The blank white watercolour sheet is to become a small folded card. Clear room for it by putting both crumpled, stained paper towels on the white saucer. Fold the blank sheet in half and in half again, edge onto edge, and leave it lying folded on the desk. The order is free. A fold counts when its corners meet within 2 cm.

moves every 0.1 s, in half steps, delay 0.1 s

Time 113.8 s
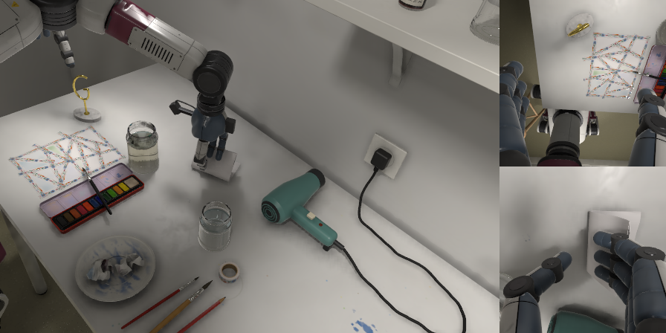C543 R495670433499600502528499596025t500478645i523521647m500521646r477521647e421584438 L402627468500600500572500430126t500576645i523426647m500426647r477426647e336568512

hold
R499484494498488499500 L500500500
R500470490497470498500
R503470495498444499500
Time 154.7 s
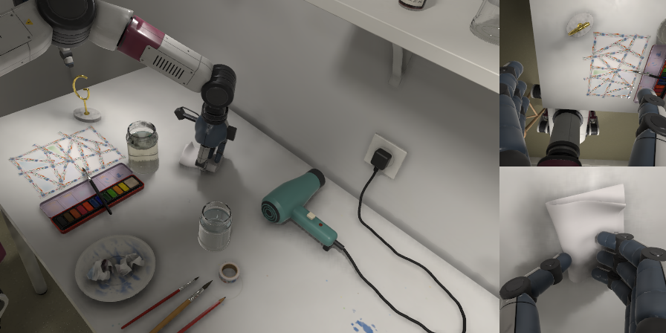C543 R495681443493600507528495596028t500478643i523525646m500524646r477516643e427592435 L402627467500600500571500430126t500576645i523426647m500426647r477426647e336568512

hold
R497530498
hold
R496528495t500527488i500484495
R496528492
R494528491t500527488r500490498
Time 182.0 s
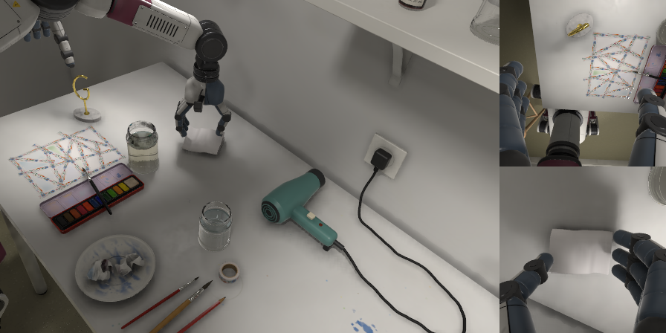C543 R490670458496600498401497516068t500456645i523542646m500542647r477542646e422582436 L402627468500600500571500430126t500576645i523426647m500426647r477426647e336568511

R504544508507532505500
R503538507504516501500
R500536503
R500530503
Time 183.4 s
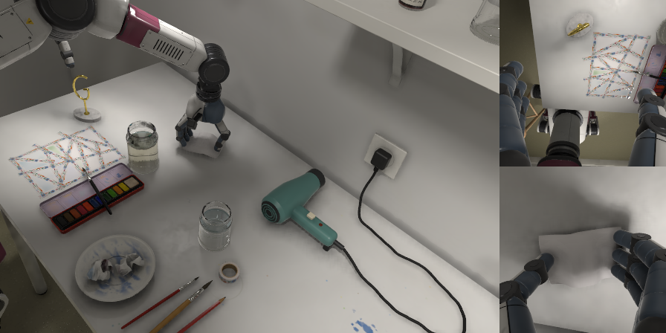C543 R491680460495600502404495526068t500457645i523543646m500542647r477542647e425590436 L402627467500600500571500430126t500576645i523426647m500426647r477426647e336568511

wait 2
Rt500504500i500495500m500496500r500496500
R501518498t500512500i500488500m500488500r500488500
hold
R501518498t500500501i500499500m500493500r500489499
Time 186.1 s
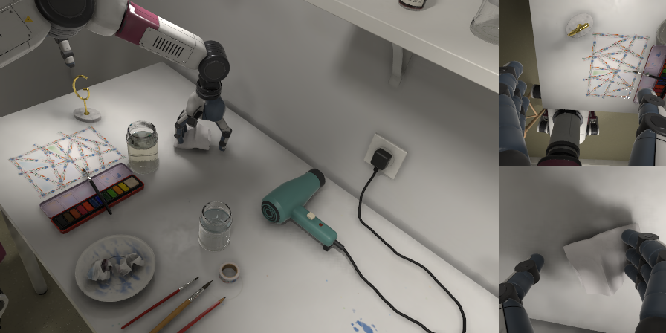C543 R491677460496600501403496525092t500446645i523552647m500556646r477560646e424587436 L402627468500600500571500430126t500576645i523426647m500426647r477426647e336568511

R498472489498494496500r500495500
R495466482498494496500m500498500r500493501
R496464475497494498500
R495468469498494499500
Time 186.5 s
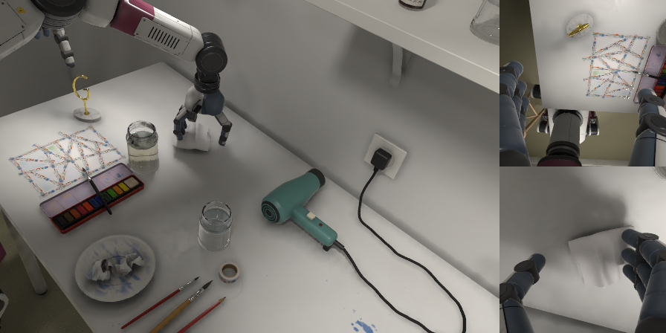C543 R490671457498600500402498521089t500446645i523552647m500553647r477555646e420581436 L402627468500600500571500430126t500576645i523426647m500426647r477426647e336568511

R495474472498494499500
R495480479
R498490486
R499498492
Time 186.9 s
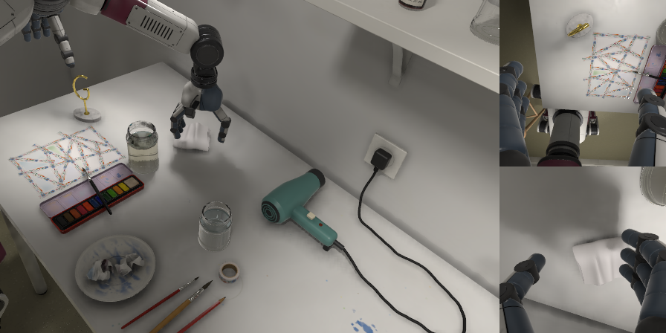C543 R489666451499600500402499518089t500446645i523552647m500552647r477552646e418576435 L402627468500600500571500430126t500576645i523426647m500426647r477426647e336568511

R500502497500500500500
hold
hold
hold
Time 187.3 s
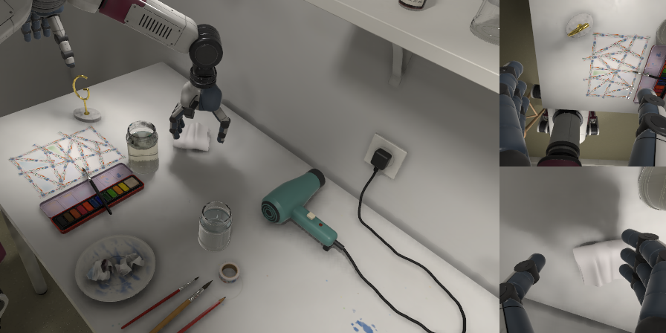C543 R489666451499600500402500518089t500446645i523552647m500552647r477552646e418576435 L402627468500600500571500430126t500576645i523426647m500426647r477426647e336568511

R496504509504496501500t500504500i500495500m500494500r500494500
R491508520512494501500t500511500i500489500m500488500r500488500
R488510524514492500500i500489500m500488500r500488500
R488512524514492500500t500509500i500489500m500488500r500488500
R487512525515492503500t500506500i500495500m500495500r500495500
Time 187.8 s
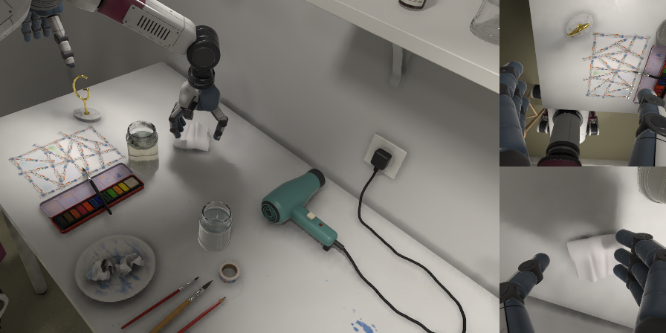C543 R487667456499600509401498512067t500455645i523541647m500540647r477540647e418574434 L402627468500600500571500430126t500576645i523426647m500426647r477426647e336568511

R489510526515492503500t500505500i500495500m500495500r500495500e510490485
R490510525514492500500t500507500i500496500r500497500
R491510523514492500500t500505500
R491516523509494501500t500501500i500499500m500499500r500499500
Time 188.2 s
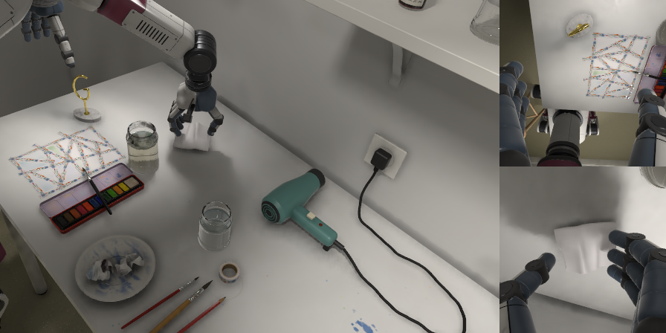C543 R485669461497598518400496507058t500460645i523536647m500536647r477536647e420572432 L402627468500600500571500430126t500576645i523426647m500426647r477426647e336567511

R494520523502496501500t500507499i500496499m500496499r500496499
R497522522496498502500t500502500i500499500m500499500r500499500
R499522519492498501500t500507499i500497499m500497500r500497500
R502522514487500501500t500499500i500501500m500501500r500501500
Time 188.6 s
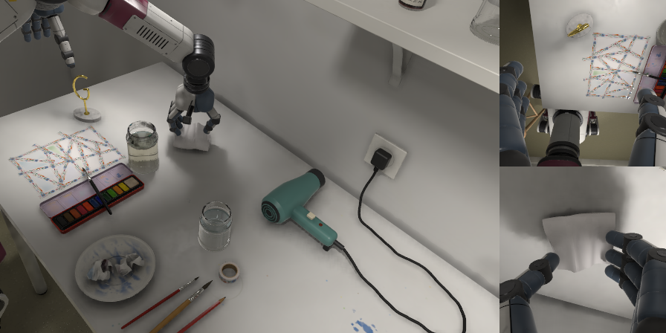C543 R484673465495598518400494504052t500464645i523534647m500534646r477534646e421577434 L402627468500600500571500430126t500576645i523426647m500426647r477426647e336568511

R500522510486500500500m500501500r500501500
R500520507486500500500
R499520504486500500500
R501520506486500500500
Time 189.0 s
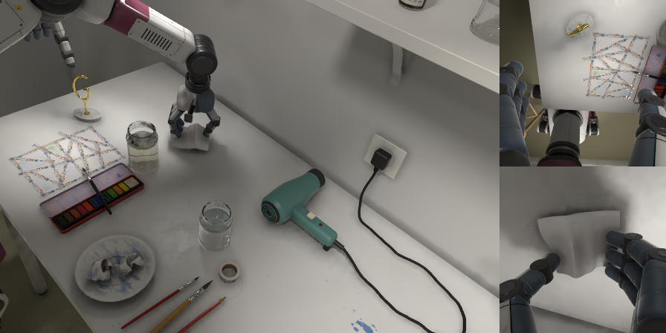C543 R484677467495600508400495505053t500464644i523534646m500534646r477534646e420584438 L402627468500600500571500430126t500576645i523426647m500426647r477426647e336567511

R499520504487500501500
R500512503492500501500
R500508500
Rt500500501r500500501
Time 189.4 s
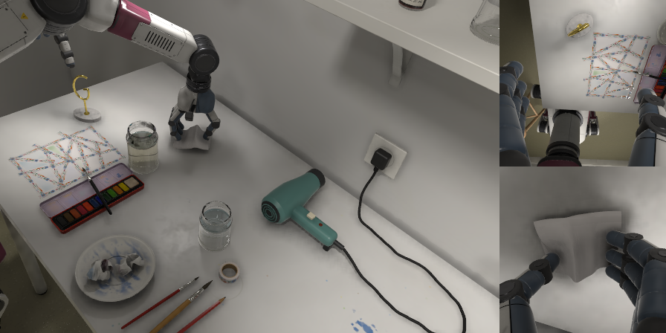C543 R484680468495600500400495505053t500463644i523535646m500534646r477535646e420589439 L402627468500600500571500430126t500576645i523426647m500426647r477426647e336568511

hold
Ri500501501
R500510500
R500514500
R500516500
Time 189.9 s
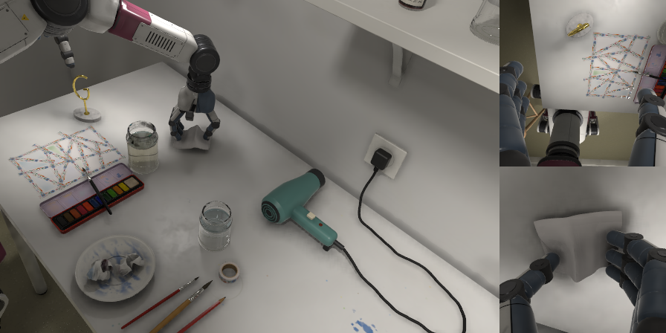C543 R484680468495600500400495505053t500464645i523535647m500534646r477535647e421589439 L402627468500600500571500430126t500576645i523426647m500426647r477426647e336568511

R500516500
R500516500
Rt500499500
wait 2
R498516499t500508500i500492500m500492500r500491499
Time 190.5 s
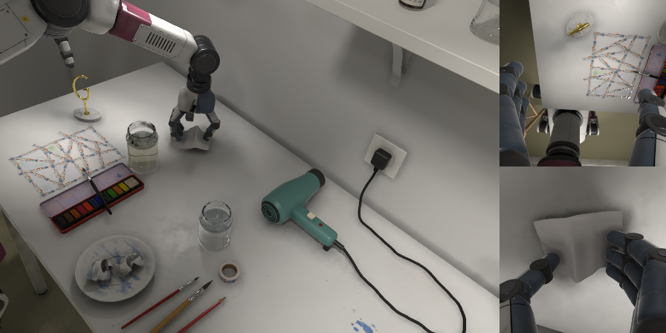C543 R484680468495600500400495505053t500464645i523535646m500534646r477535647e421590439 L402627468500600500571500430126t500576645i523426647m500426647r477426647e336568511

Rt500512500i500488500m500488500r500488499
Rt500508500r500488499
Rt500507499i500495500m500499500r500497500
Rt500521494i500487497m500493498r500492498
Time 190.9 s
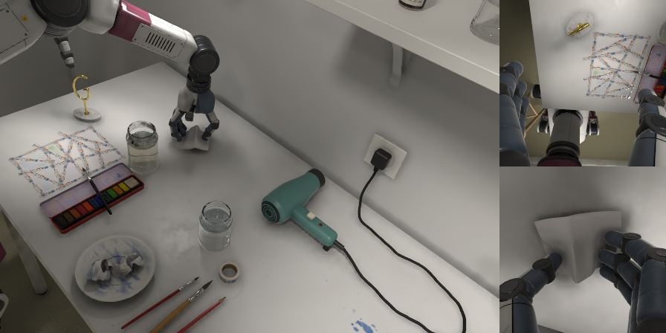C543 R484680468495600500400495505041t500467645i523533647m500525646r477527646e421590439 L402627468500600500571500430126t500576645i523426647m500426647r477426647e336568511

R501518498t500533488i500481495m500487496r500486496
Rt500534486i500479495m500485495r500484495
Rt500528488i500479495m500486496r500486496
Rt500521491i500477495m500486496r500488497
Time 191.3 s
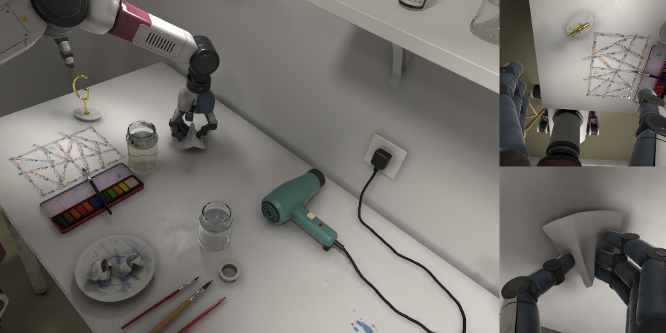C543 R484681468494600500400494505016t500487639i523530646m500521644r477519644e421590439 L402627468500600500571500430126t500576645i523426647m500426647r477426647e336568511

Rt500516494
Rt500514495i500482496m500487497
R502502501500500500500t500509498i500486497m500490498r500492498
R503498500t500504500i500489498m500493499r500495499
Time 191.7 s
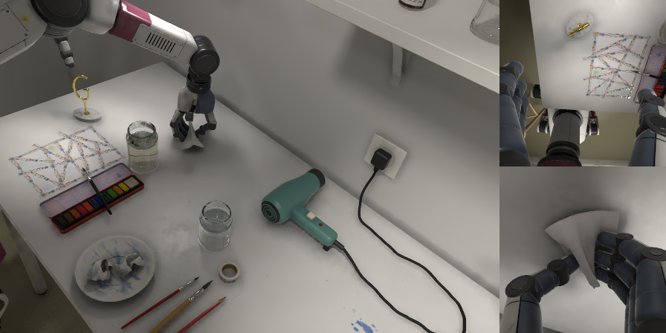C543 R484680468494600500400494505014t500488639i523524646m500519645r477517645e421590439 L402627468500600500571500430126t500576645i523426647m500426647r477426647e336568511

R503498495t500501501i500491498m500495499r500497500
R512498479t500499502i500493499m500496500r500499501
R526498462t500498502i500494499m500497500r500500501
R537500450t500498501i500495499m500498500r500501500
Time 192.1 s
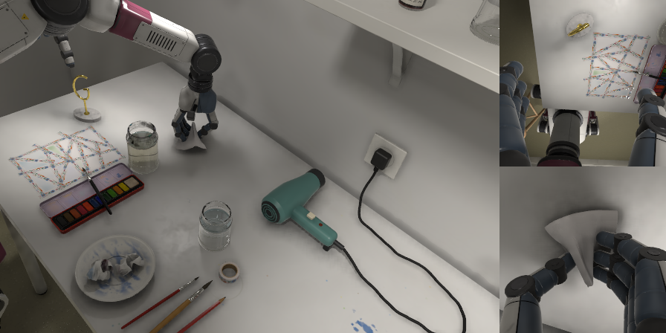C543 R487679463494600500400494505021t500482643i523522646m500520646r477518646e422588438 L402627468500600500571500430126t500576645i523426647m500426647r477426647e336567511

R539502447t500499501
R539502444t500500501i500497500m500498500r500500501
R539504444t500500501i500498500r500500501
R535508454
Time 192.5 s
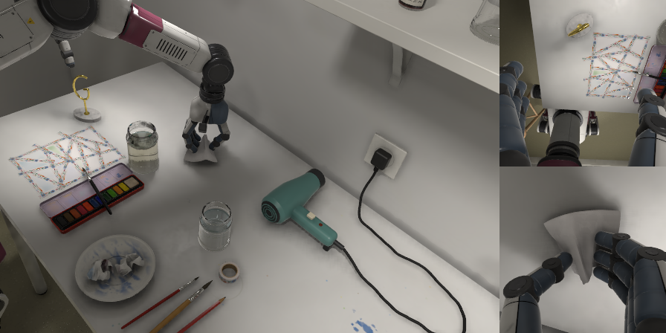C543 R495678453494600500400494505025t500478645i523522647m500521647r477520647e428588433 L402627468500600500571500430126t500576645i523426647m500426647r477426647e336567511

R527510465t500501500
R514508480
Rr500499500
hold
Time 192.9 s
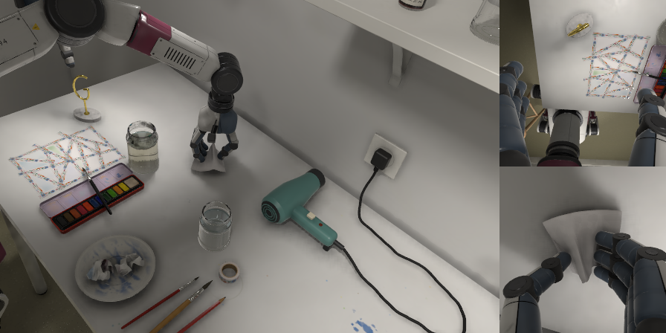C543 R498679448494600500400494505026t500477645i523523647m500521647r477520647e431589431 L402627468500600500571500430126t500576645i523426647m500426647r477426647e336567511

Rm500498500
hold
R500508500t500498500i500501500m500501500r500502500
R500512500t500487501i500512501m500513501r500514501
Rt500474500i500524500m500526500r500526500
Rt500472500i500527500m500527500r500527500
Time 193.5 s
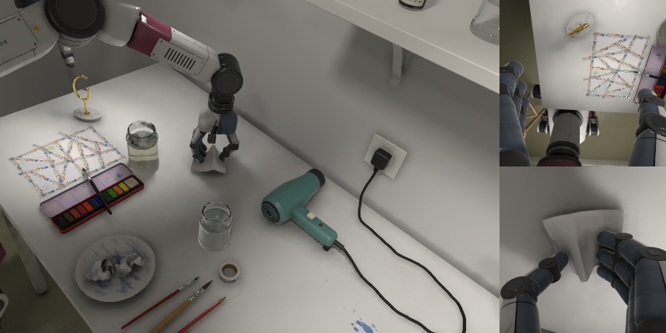C543 R498680448494600500400494505056t500463646i523535647m500537648r477536648e431590431 L402627468500600500571500430126t500576645i523426647m500426647r477426647e336568511

Rt500477499i500526499m500521499r500525498
Rt500488499i500520498r500519498
R499502502i500514498m500505499r500513498
R499500502i500509498r500505499
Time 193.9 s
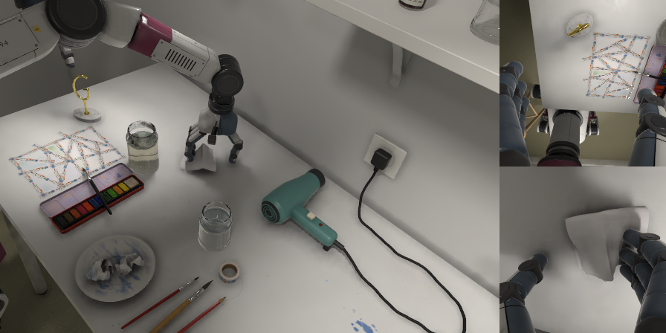C543 R498680448494600500400494505089t500447645i523558646m500553647r477557646e431590431 L402627468500600500571500430126t500576645i523426647m500426647r477426647e336568511

R499496502501500498500i500504499r500500499
R499494502i500495501r500498500
R500490500500502497500i500492502r500497501
R500484497500502497500m500499500r500496501
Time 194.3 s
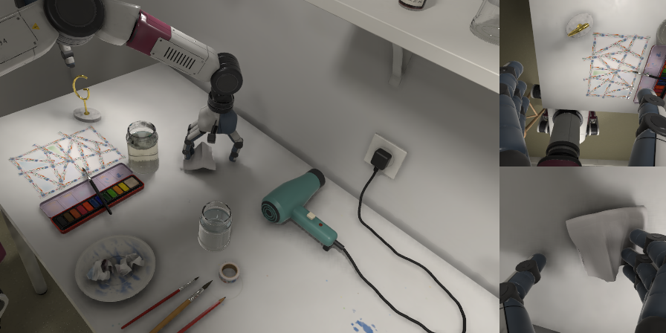C543 R498678448495600500400495505088t500447645i523556646m500553647r477556646e430588431 L402627468500600500571500430126t500576645i523426647m500426647r477426647e336568511

R499474492501500496500r500496501e492470497
R499464484501500496500i500498500r500496501
R498462472499500494500
R499462463r500499500
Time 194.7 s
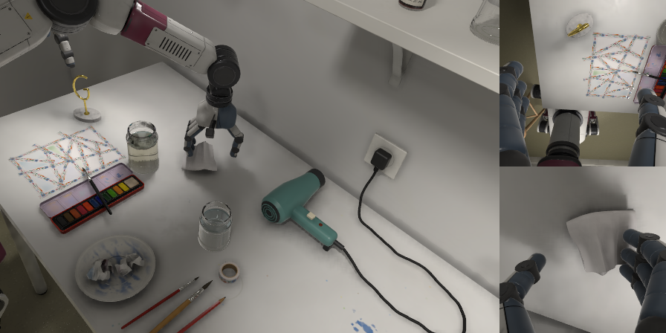C543 R498672445499600500400499506088t500446645i523552647m500552647r477552647e428581430 L402627468500600500571500430126t500576645i523426647m500426647r477426647e336567511

R500468454500500497500
R502476448
R502486455
R501494471
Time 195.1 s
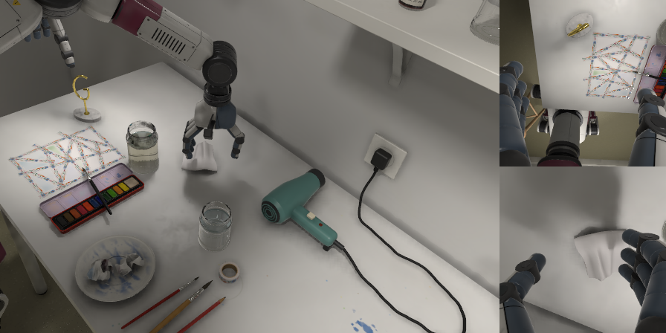C543 R498666435500600501400500505088t500446645i523552647m500552647r477552647e427574427 L402627468500600500571500430126t500576645i523426647m500426647r477426647e336568511

R502498487
hold
hold
hold
R513498509499494494500
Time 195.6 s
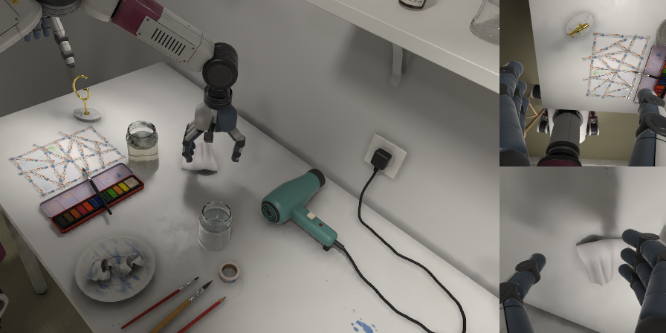C543 R499666433500600500400500506088t500446645i523552647m500552647r477552647e427574427 L402627468500600500571500430126t500576645i523426647m500426647r477426647e336568511

R528496519499486492500
R534496524500484490500
R533500523500486490500
R521512515499490494500
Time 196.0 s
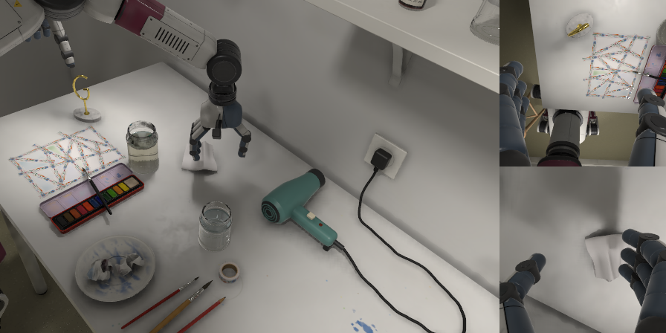C543 R504665437505600500400505497088t500446645i523552647m500552647r477552647e428577427 L402627468500600500571500430126t500576645i523426647m500426647r477426647e336568511

R509522509
R503526507498498499500
R501524508496500499500
R499520512494500498500
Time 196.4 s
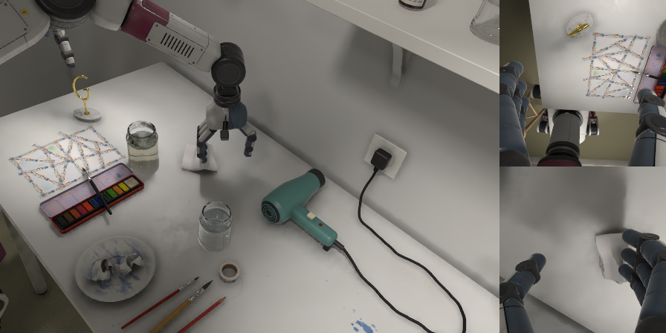C543 R506670439507600498400507493088t500446645i523552647m500552647r477552647e429581428 L402627468500600500571500430126t500576645i523426647m500426647r477426647e336568511

R499520512491500499500
R500518510491500499500
R500516510491500499500
R500516510491500499500
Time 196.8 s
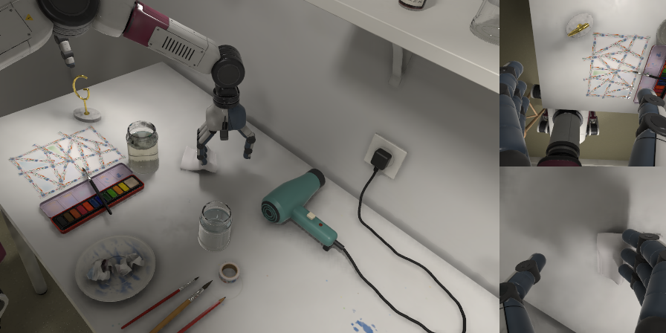C543 R506673441508599493401507493088t500446645i523552647m500552647r477551646e429586431 L402627468500600500571500430126t500576645i523426647m500426647r477426647e336568511

R499518509491500499500r500501500
R501514506
hold
Rr500501501
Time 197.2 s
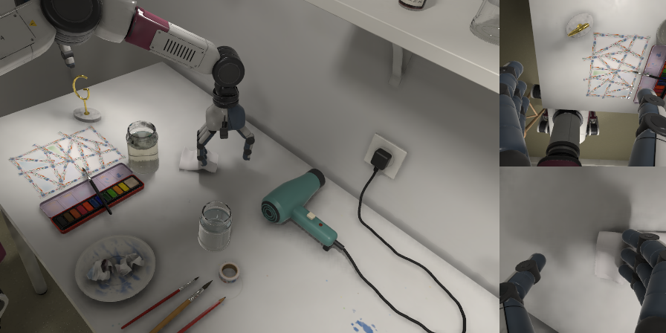C543 R506675443508599489401507492088t500446645i523552647m500552647r477552646e429589432 L402627468500600500571500430126t500576645i523426647m500426647r477426647e336568511

hold
hold
R500510503496500499500
R501516506491500499500
R501520508491500499500
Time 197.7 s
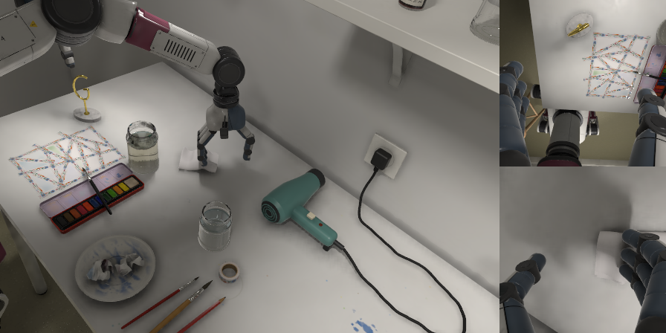C543 R506676443508599486401507492088t500446645i523552647m500552647r477553647e429591433 L402627468500600500571500430126t500576645i523426647m500426647r477426647e336568511

R501522508491500499500
R501520506r500499500
R502522504497500498500
R500518503
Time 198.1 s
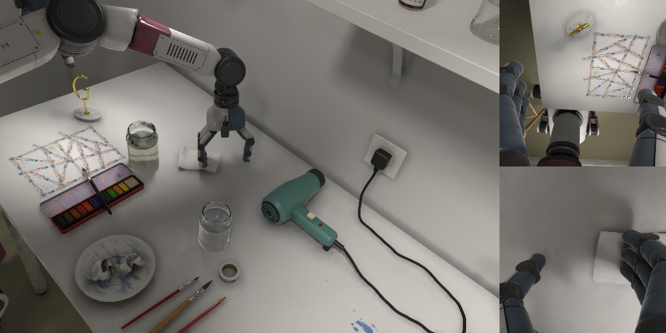C543 R506678444507598482401506491088t500446645i523552647m500552647r477553646e430596433 L402627468500600500571500430126t500576645i523426647m500426647r477426647e336568511

hold
R500512503498502496500r500498501
R502512501
hold
